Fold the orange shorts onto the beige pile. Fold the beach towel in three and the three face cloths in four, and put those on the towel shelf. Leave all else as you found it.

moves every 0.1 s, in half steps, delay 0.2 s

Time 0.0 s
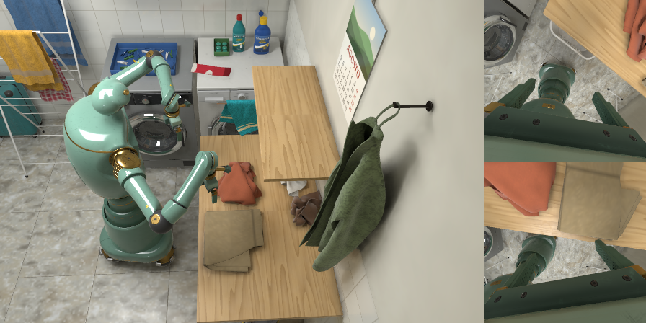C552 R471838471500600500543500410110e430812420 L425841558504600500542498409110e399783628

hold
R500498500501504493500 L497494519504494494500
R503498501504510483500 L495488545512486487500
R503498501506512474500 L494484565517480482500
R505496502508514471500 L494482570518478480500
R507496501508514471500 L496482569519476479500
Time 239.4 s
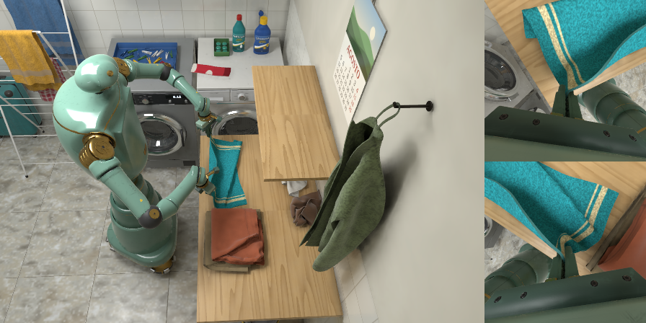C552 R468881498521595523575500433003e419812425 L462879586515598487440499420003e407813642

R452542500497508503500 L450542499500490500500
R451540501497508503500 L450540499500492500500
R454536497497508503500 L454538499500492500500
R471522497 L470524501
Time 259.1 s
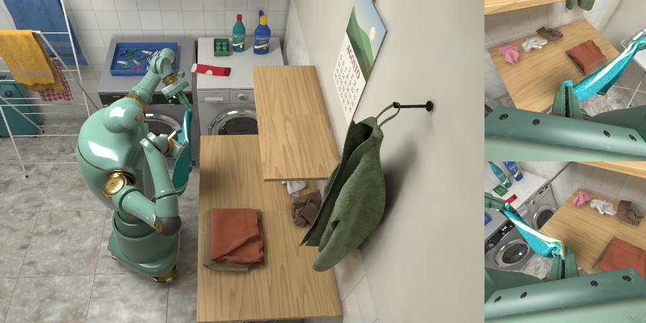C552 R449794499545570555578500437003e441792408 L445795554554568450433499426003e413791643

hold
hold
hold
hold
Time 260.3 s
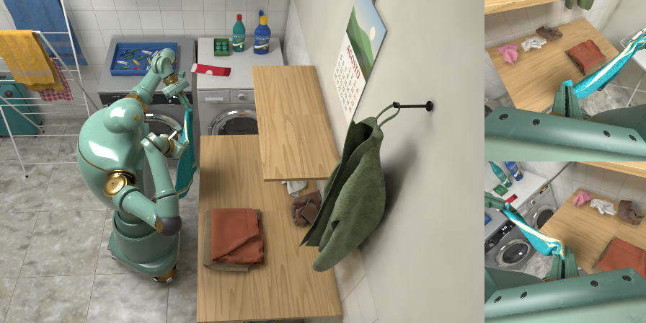C552 R450795499544571555578500438003e441792408 L445795554553568450432499427003e413791643

hold
hold
hold
hold
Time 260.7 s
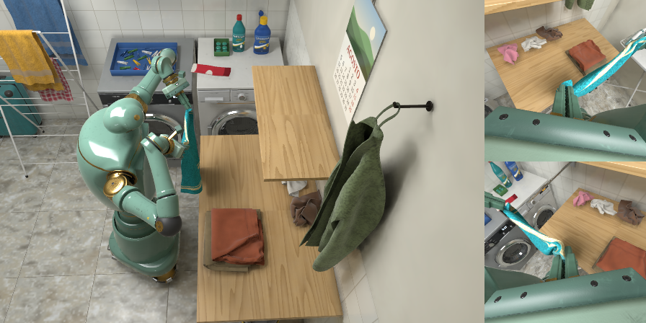C552 R450795499544571555578500438003e441792408 L445795554553568450432499427003e413791643

hold
hold
hold
hold
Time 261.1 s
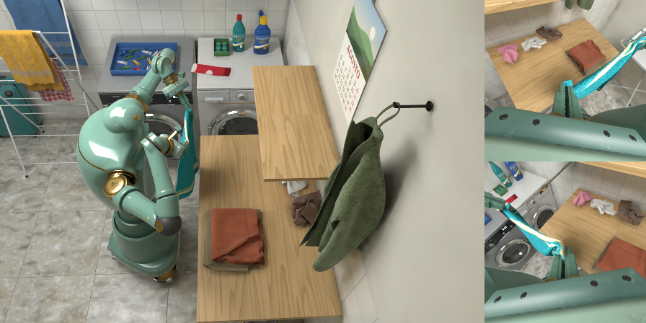C552 R450795499544571555578500438003e441792408 L445795554553568450432499427003e413791643

hold
hold
hold
hold
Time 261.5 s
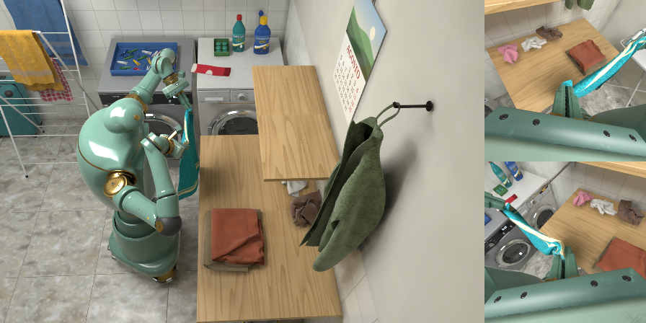C552 R450795499544571555578500438003e441792408 L445795554553568450432499427003e413791643

hold
hold
hold
hold
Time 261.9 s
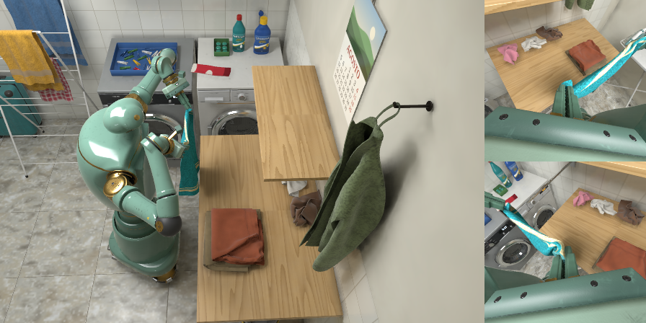C552 R450795499544571555578500438003e441792408 L445795554553568450432499427003e413791643

hold
hold
hold
hold
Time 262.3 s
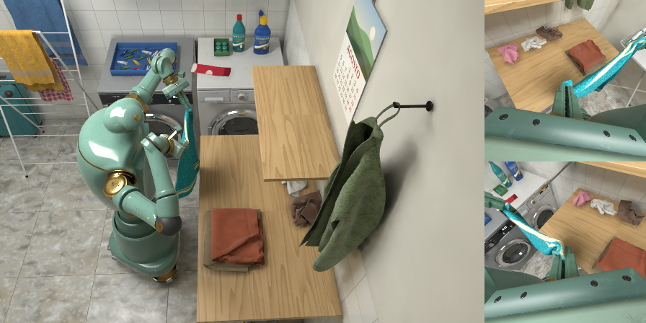C552 R450795499544571555578500438003e441792408 L445795554553568450432499427003e413791643

hold
hold
hold
hold
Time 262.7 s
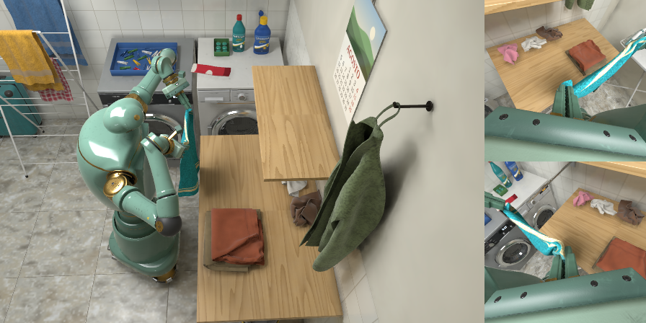C552 R450795499544571555578500438003e441792408 L445795554553568450432499427003e413791643

R488504496492498506500 L487502501507502506500
R474510495485496511500 L472506501512506513500
R468514496482496514500 L466510501515508515500
R470518495484496513500 L470518501517508515500
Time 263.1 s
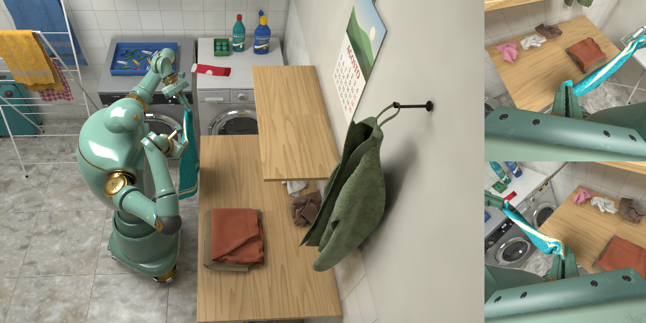C552 R448795499542574553579500438003e441791408 L443795554551571451431499427003e413790643

R483542496483496511500 L484542502517506515500
R496570495483496511500 L496568502514502514500
R502580495485498511500e518534508 L503578503513502512500
R500580496485498511500 L502578506514502514500
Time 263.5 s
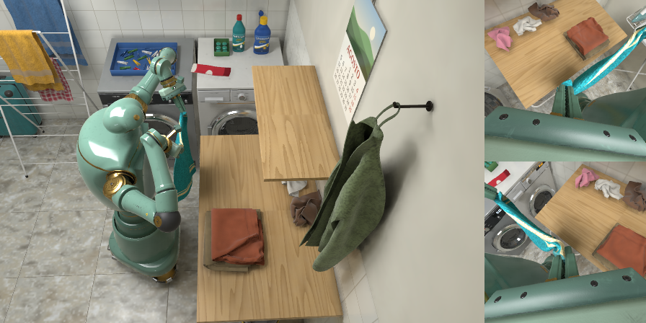C552 R443802498534582546581500441003e441787409 L438801554541580456428499431003e414787641

R501578497485498511500 L502578504514502514500
R503580497485498511500 L501580502515502511500
R506582498484496509500 L502582504515504511500
R507578497484496509500 L504578505513504512500
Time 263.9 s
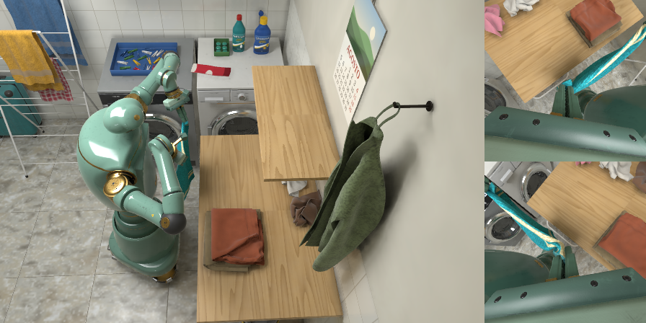C552 R443819498527589538581501442003e445794411 L439818554532587463427498431003e417792641

R521570498488500507500e516546513 L519568505510502509500
R536558498493502503500 L535556505506500504500
R544552497 L545554503505498502500
R544552497496500500500 L547556504e520546490
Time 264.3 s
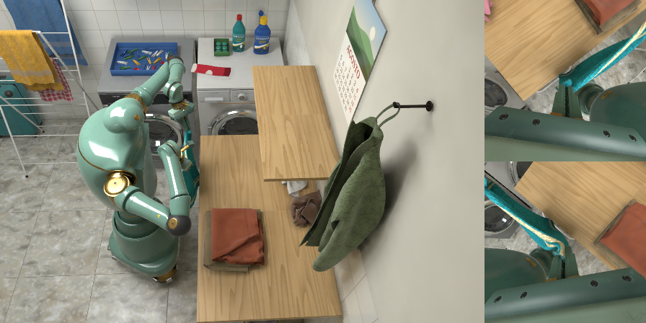C552 R448836499521593531582501443003e449806413 L443834555526591469427498432003e422801639

R544552497494502500500 L547554504504498500500
R545550499494502502500 L547550504504498500500
R547550498 L547550504505498502500
R546550496496502500500 L547552504
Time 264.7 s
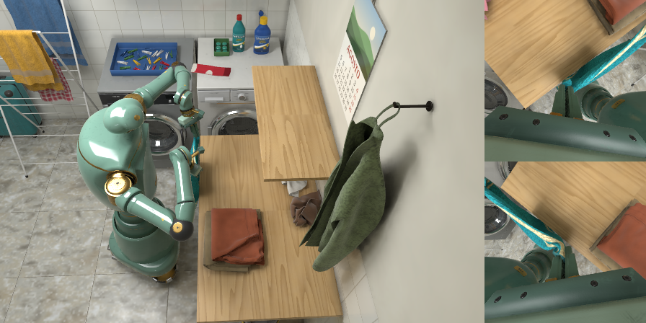C552 R456845499520594529581500442003e450814414 L452844555525592471427498431003e425808638

R547550498496502500500e500546511 L545552505504498500500
R548550500496502500500e500546515 L546552507505498502500
R547552498496502502500e499544513 L548554506
R548552495496502502500 L547552504
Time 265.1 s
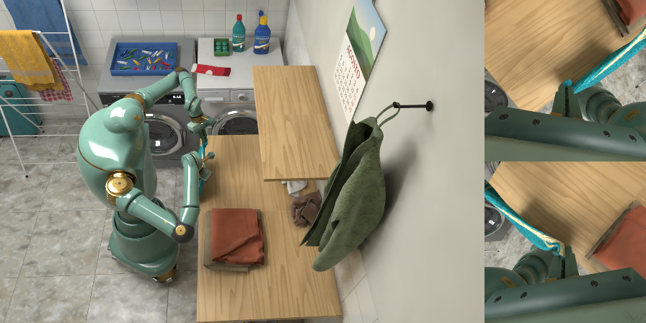C552 R467857500519594527581501441003e450826416 L463856556523593473428498430003e429817635

R550548497496502500500 L551546503504498500500
R555540497497504499500 L556538505504494500500
R557536496497504499500 L556536505502494499500
R558538498497506499500 L557538507502494499500
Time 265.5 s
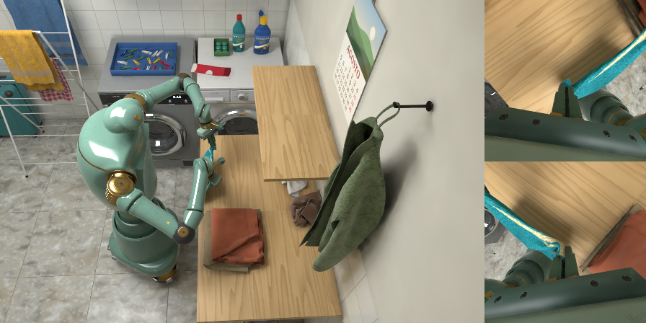C552 R477866500518595525580501440003e450832418 L472864556523594474429498429003e431822633

R558538498 L558538509502494499500
R558538500499506498500 L558538509502494499500
R558538498499506498500 L555538508502494499500
R557538496 L557538507502494499500
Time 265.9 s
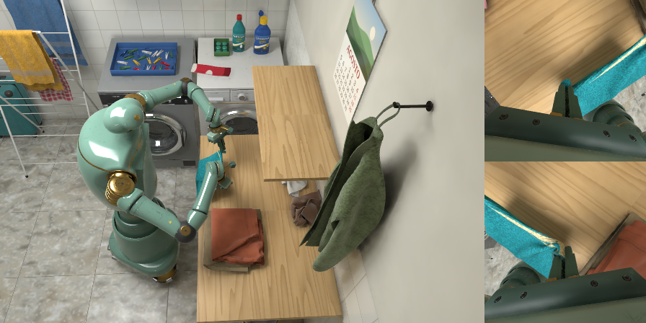C552 R490874501519595525577501437003e450838423 L486873557524594475433497426003e435827628

R557538496497506497500e501524530 L557538507503494497500
R558536498 L559538506503494497500
R559526497500506496500 L560530508500494496500
R564520498504508494500 L561522507498494494500
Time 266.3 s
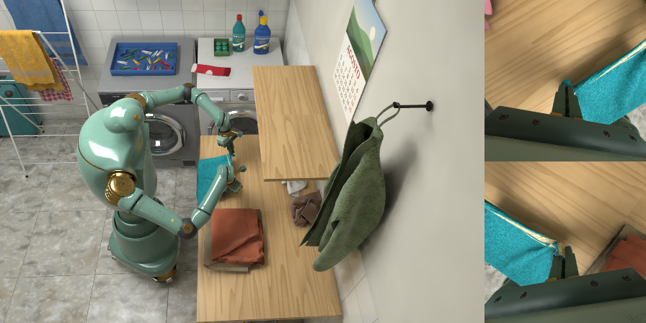C552 R501881501520595524576501434003e451842428 L496880557525594476435498424003e437831624

R564516498503508492500 L563518506497494493500
R562516498503506492500 L563520506497494493500
R564516498505506491500 L565520506497494493500
R564518498505508491500 L564520504497494493500
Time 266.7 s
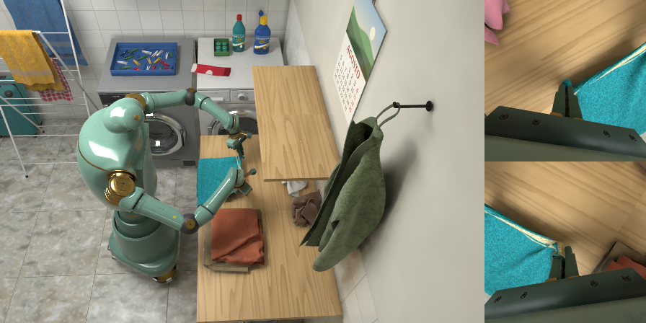C552 R516886502524593526573501431003e453844436 L511885558529592474439497421003e441835616

R564518498503508492500 L565522506497494493500
R560516499503508492500 L561520507499494492500
R539510499 L539512506500496494500
hold
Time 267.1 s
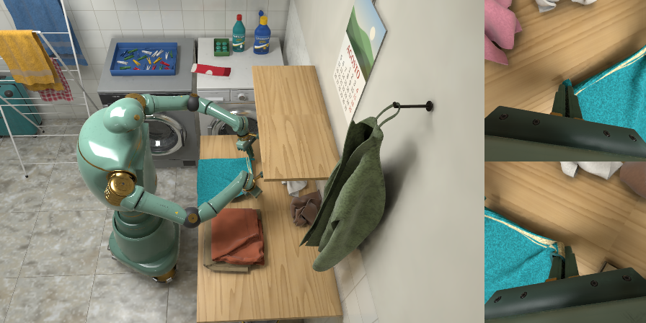C552 R529890503529591529569501428003e455843445 L525889558534590472441497419003e445837607

R500500496
hold
L500504504
hold
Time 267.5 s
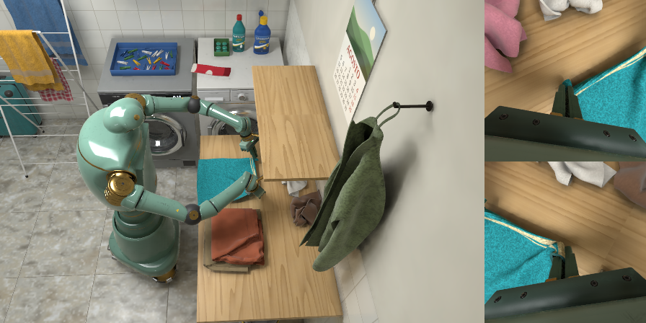C552 R531890503531591529569500428003e455843446 L527889558536589472442498419003e446837606

hold
hold
hold
hold
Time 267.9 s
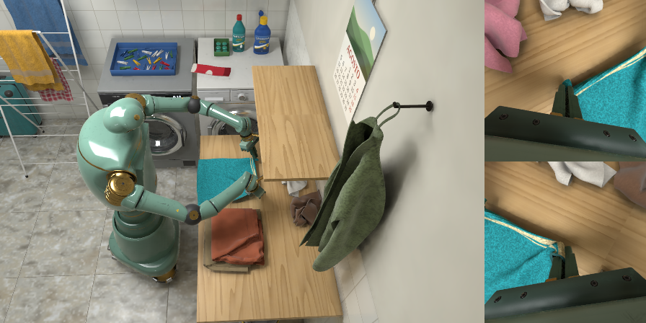C552 R531890503531591529569500428003e455843446 L527889558536589472442498419003e446837606

hold
hold
hold
hold
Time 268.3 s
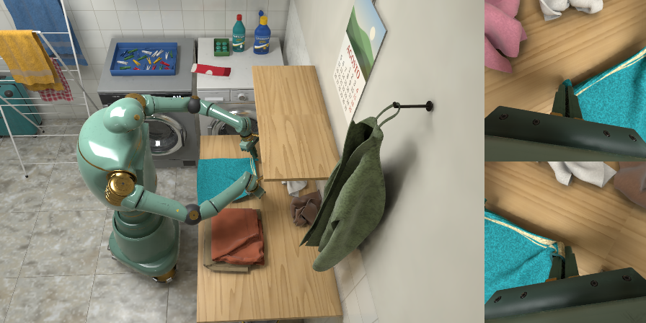C552 R531890503531591529569500428003e455843446 L527889558536589472442498419003e446837606

hold
hold
hold
hold
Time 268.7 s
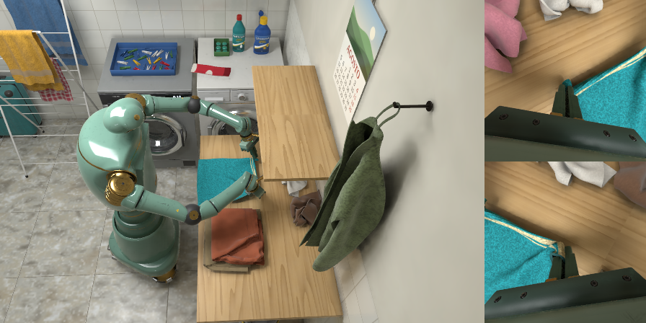C552 R531890503531591529569500428003e455843446 L527889558536589472442498419003e446837606

R486486493503500497500 L487486501498500496500
R474470489506500493500 L474470500497500493500
R467462488505502491500 L468460500496500491500
R468460490505502491500 L468460500494498492500
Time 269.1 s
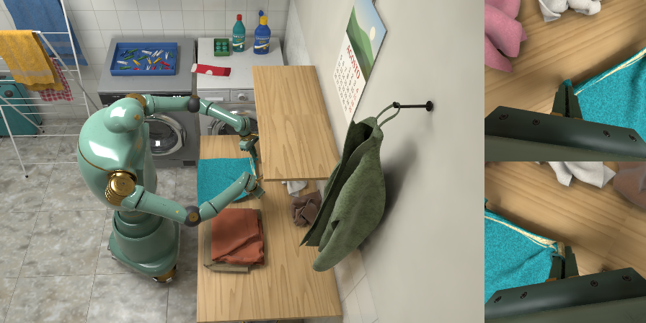C552 R530888503532589531569500428003e454844444 L525887558538588471441498419003e445837608

R469462489506500493500 L470462501494498492500
R469464487506500493500 L468466502494500492500
R460472486506500493500 L458474502494500492500
R449484486507502491500 L447484502494500492500
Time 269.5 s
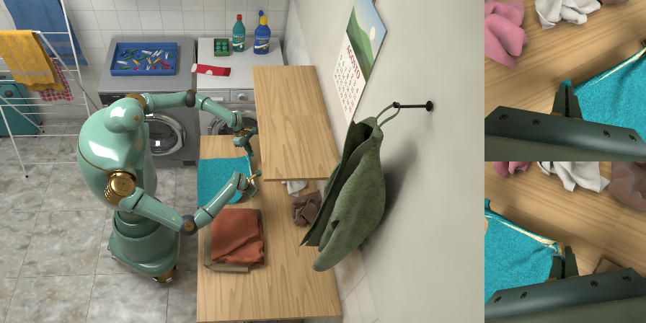C552 R523880501538585536569500428003e451845434 L519878557544583467442499419003e441836617

R443490487507502491500 L440490501494500492500
R443490487507500491500 L440492501496500491500
R443490489505500491500 L440492501496500491500
R443492489505502491500 L442494500494498492500
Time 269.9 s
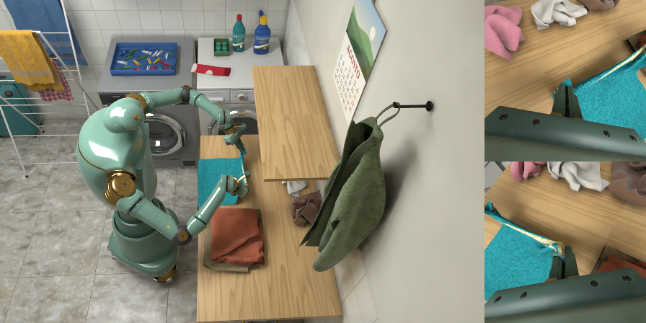C552 R513876500543580541569500428003e446848424 L508875556550578462441498419003e434837626

R444506491507502491500 L444508501494498492500
R445522492508502492500 L447522502496500491500
R444530491506502493500 L447528502496500491500
R444528491505502491500 L447528502494500492500
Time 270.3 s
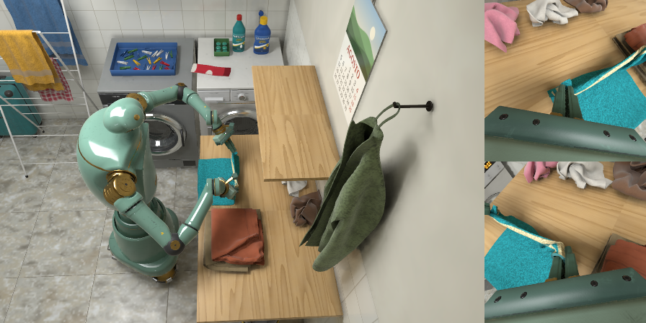C552 R502876499548575546569500428003e438851415 L497875555555573459442498419003e425839633

R444528491505500491500 L447530502494500492500
R446528490505500491500 L447530502496498491500
R456528492504502494500 L455532501498498494500
R465530493503502497500 L464534502498500496500
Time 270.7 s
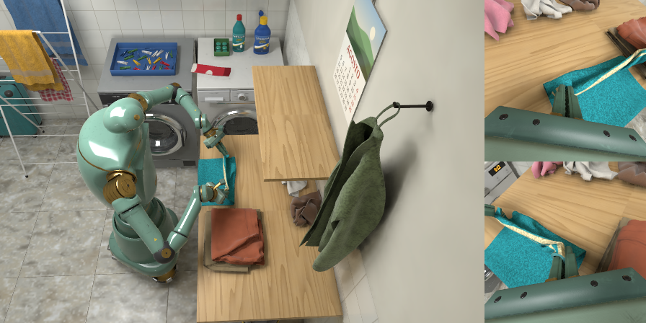C552 R489882498553569550569500428003e425858407 L485881554560566455441498419003e414844639

R467532494503502497500 L469534504498500496500
R467532494500502496500 L471534503498498496500
R465532495500502496500 L468534502500498496500
R469528493501502497500 L471534503500500496500
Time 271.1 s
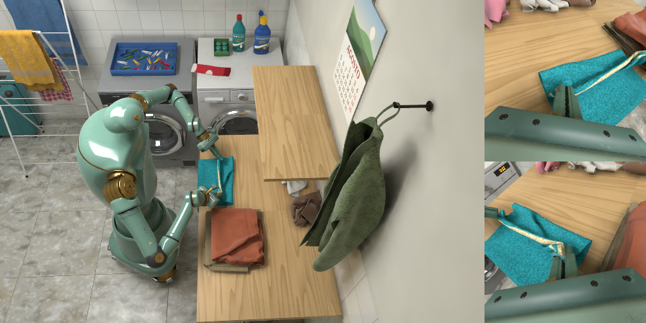C552 R483888498554566552569500428003e420860405 L479887554562563453441498419003e409847640

R480518493501502497500 L482524503
hold
L497504503
hold
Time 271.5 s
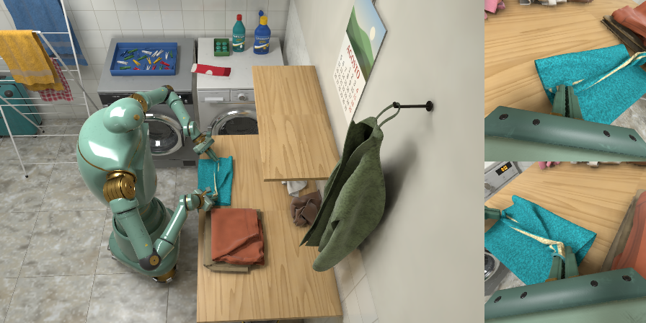C552 R478892498556564553569500427003e413863403 L474892554563561452441499419003e404850641

hold
R505490496486498493500 L504490505511504495500
R511478495477494486500 L510480504521512489500
R516472496471492482500 L515472505527516487500
R516472496471492482500 L515472505527516487500
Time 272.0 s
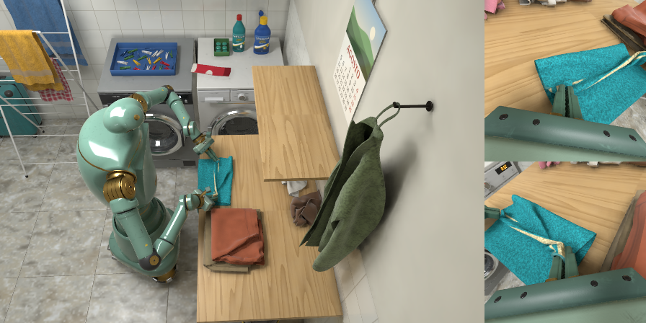C552 R478891498557564552569496428003e414863404 L475891554564561453440501420003e404849640

R516478496473492483500 L512480504525516488500
R516486496474488485500 L510488504525516488500
R515490494475488486500 L511492506525516488500
R513492495476488488500 L511492506525518488500
